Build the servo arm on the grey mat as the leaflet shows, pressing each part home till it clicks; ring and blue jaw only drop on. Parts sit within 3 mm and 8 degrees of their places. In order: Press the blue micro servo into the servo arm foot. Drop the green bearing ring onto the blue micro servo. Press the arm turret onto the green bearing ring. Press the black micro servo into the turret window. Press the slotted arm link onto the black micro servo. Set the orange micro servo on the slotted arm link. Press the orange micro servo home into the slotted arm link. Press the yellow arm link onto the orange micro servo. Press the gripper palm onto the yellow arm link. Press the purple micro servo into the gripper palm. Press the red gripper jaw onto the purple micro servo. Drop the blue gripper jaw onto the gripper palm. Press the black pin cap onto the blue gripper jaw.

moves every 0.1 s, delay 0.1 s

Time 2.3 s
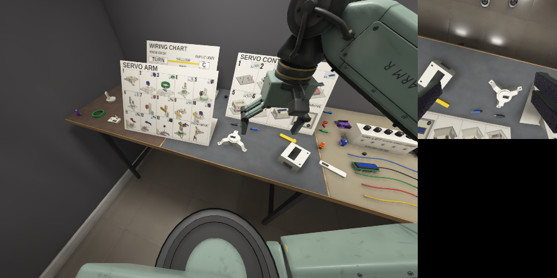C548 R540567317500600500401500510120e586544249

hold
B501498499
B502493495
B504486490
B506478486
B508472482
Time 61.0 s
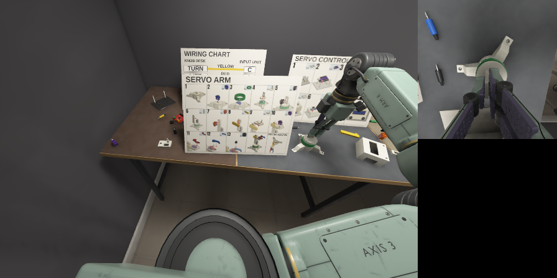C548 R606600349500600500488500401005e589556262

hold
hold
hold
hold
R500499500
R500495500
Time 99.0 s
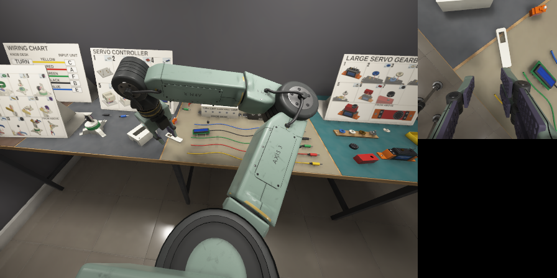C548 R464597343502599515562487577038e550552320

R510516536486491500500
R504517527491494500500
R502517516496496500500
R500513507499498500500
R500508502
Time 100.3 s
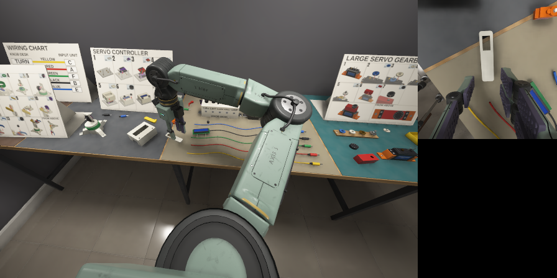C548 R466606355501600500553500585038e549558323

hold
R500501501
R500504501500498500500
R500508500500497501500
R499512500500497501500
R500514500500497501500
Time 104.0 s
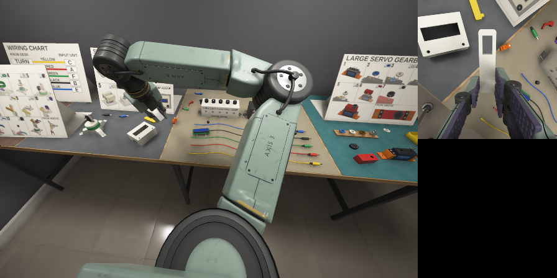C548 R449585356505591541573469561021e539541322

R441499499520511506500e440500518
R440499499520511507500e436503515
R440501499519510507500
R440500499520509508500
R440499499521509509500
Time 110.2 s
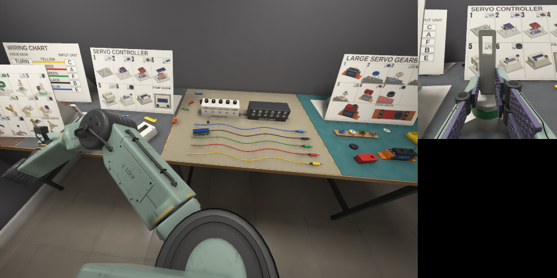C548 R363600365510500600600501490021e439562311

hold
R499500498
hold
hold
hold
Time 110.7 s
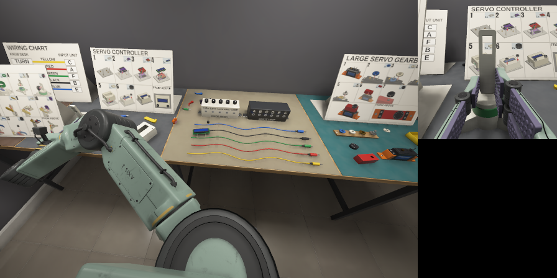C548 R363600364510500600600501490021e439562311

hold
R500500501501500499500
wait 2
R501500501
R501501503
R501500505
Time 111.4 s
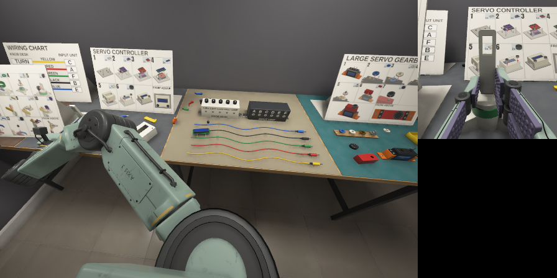C548 R363600364510499600600500490021e439562311

R501500506
R501500506
R501501506
R501501507
R501501508
R501501509
R502501510
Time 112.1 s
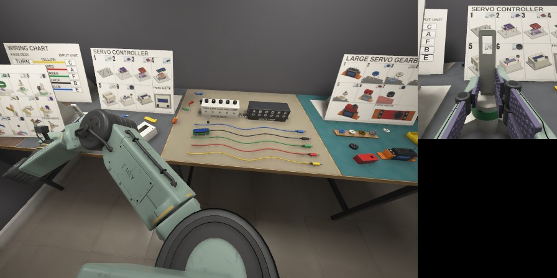C548 R363600366510500599599500490021e439563312

R502501511
R502501512
R502501513
hold
R502501513
R502501514
R502501515
R500501501500500500500
hold
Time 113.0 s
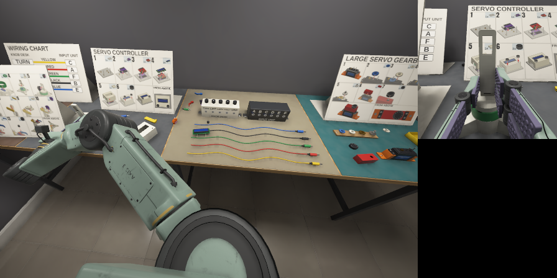C548 R363600366510500599599500490021e439563312

hold
R501501503500500500500
hold
hold
R500501501
R500501499
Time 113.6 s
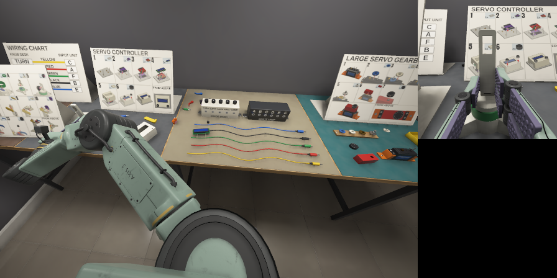C548 R363600366510500599599500490021e439563311

hold
R500501499500500500500
hold
hold
R500501499499500500511
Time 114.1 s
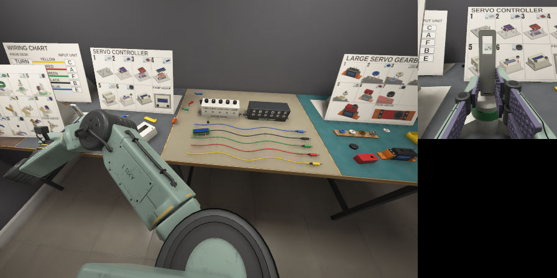C548 R363600365510499599599500490021e439563311

hold
hold
R500499501500500500500
hold
hold
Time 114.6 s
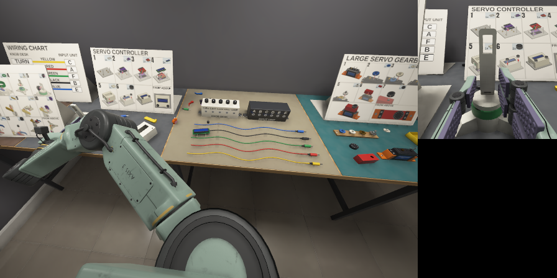C548 R363600365510500600600500490032e439563311

R500500498
R500500495
R499500490
R498499483499500500500
R497496473496500501495
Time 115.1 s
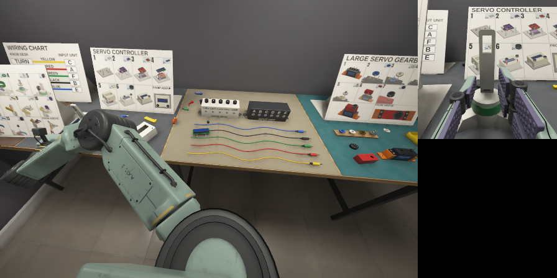C548 R363600362510500600600500490032e439562311

R496490463493500502500e495483490
R499485460489500504500e498472489
R504483460485501505500
R515485470482501505500
R529490484480502505500
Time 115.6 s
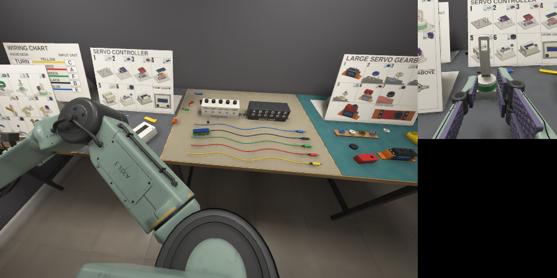C548 R363594343509519598599504490027e439553307

R544495500479502505500
R554498512479502505500
R559500519480502506500
R560502520480503505500
R562502520480503505500
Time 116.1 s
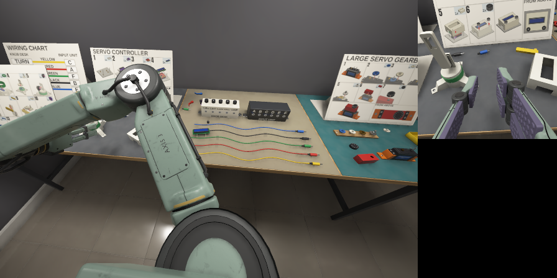C548 R389592345507554584598510486027e464543322

R561501520480503504500
R561501520479504504500
R560502519479504504500
R560502519480504504500
R560501519480504504500
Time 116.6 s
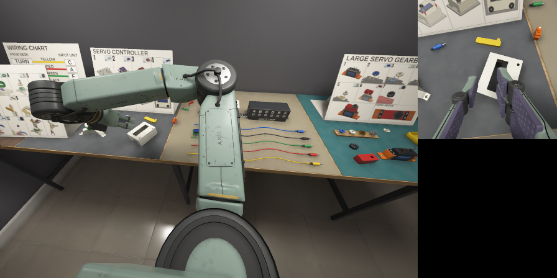C548 R421593355505581558597511477027e504544332

R561501520479504504500
R559502521479504503500
R552504526480504503500
R541507534480503503500
R529511540481503502500e503508501
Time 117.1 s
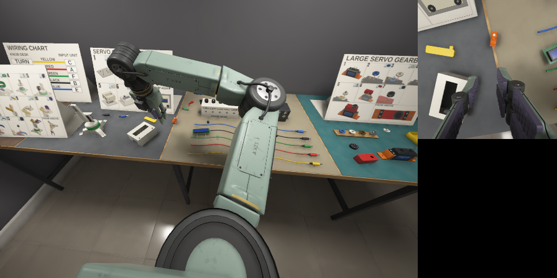C548 R450594367501597525594507467027e533553329

R516515541483503501500e487504506
R507516534488503501500
R503518524492502501500
R501517514497501500500
R500512505
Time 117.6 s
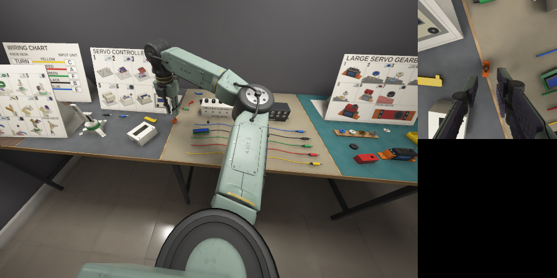C548 R457602384499600499592501462027e530558332

R500506501
hold
R499501500500500500500
hold
R500500500
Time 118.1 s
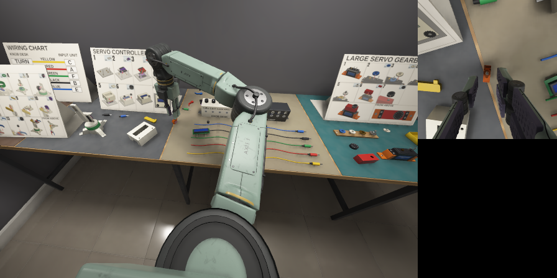C548 R457605385499600500592500462027e529560332

R500501501500502500500
R499504501500505500500
R499507500500507500500
R499509500500506499500
R500509500
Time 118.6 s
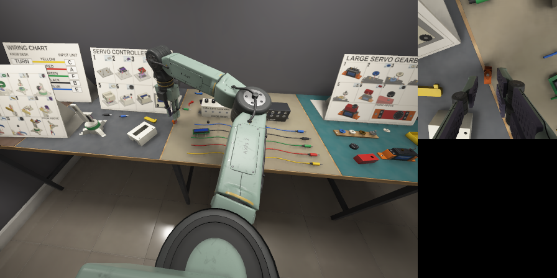C548 R457607385500600500589500455027e529561333

R500509500500501500500
R500509500
R500508500
R500506500
R500504500
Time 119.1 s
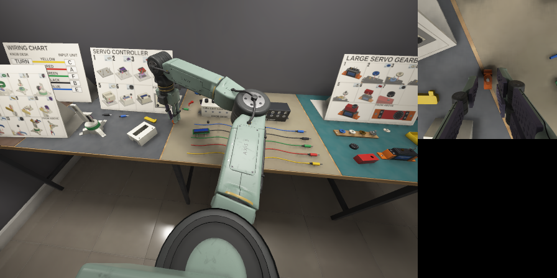C548 R457611385500600500589500454027e529563333

hold
hold
R500500500500500500472
hold
hold
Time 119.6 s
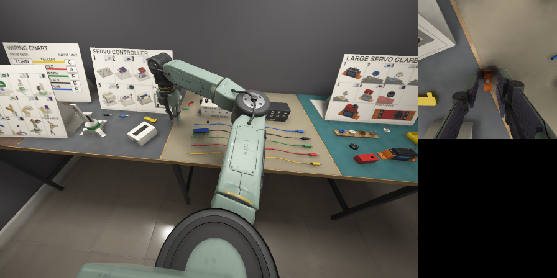C548 R457612385500600500589500454024e529563333

hold
hold
hold
hold
hold
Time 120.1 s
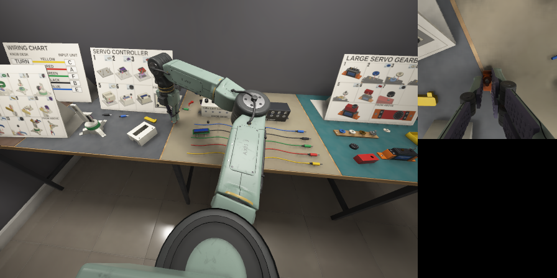C548 R457612385500600500589500454011e529563333

hold
hold
R500497500
R500493500
R499486500501500500500
R496480499502499500500
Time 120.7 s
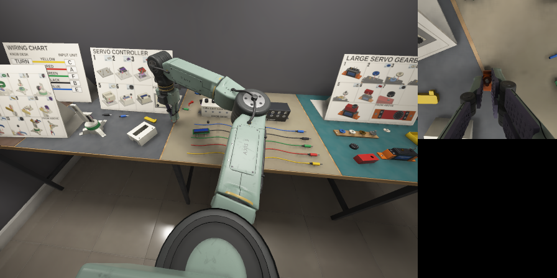C548 R457610385500600500589500454011e529562333

R488473496506498499500
R479468492511497498500
R470465489517496497500
R461462486522495497500
R455464484525494496500
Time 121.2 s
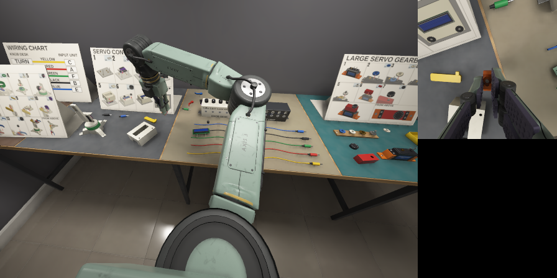C548 R446594382503598520591506459011e526552331

R452470483525494496500e471473496
R450480481524494495500e463489502
R447488480524495495500e455495503
R443494479525495494500e446491499
R441496478526495493500e439488494
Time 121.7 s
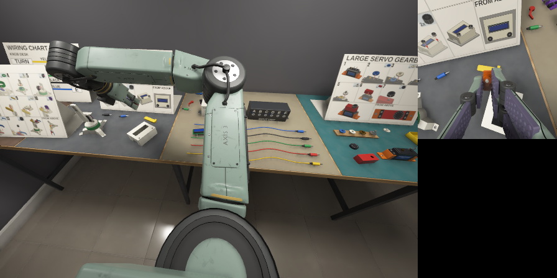C548 R419582372507578562595513473011e508541330

R441498477526495493500
R443499478525496493500
R442501478525497492500
R443504478525497492500
R443509477525497492500
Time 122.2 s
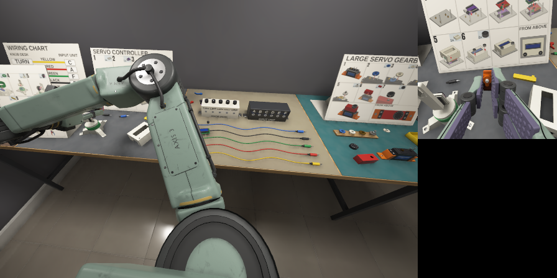C548 R388581360510541591599509485011e473538324

R446512479524498492500e433521467
R454512486521499493500e444523468
R464510494517499494500e459523474
R479508505510499496500
R490505511505499497500
